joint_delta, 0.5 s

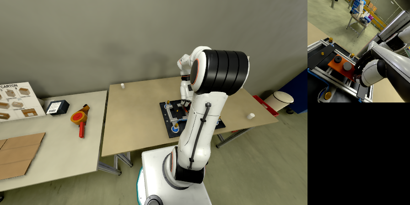R joints 18 17 105 -50 114 126, 415 -186 136, 0 -1 -100, -100 -3 0, 21, tips 21 44 176, 34 85 178, 9 89 178, -14 57 87, -30 56 78. Torso joints 514. Base. Camera 16 141 725, 62 -12 -78, -19 -98 0

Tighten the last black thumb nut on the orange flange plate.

R634531455729524826485t500509497i499495498m500494497r500502494l500502495
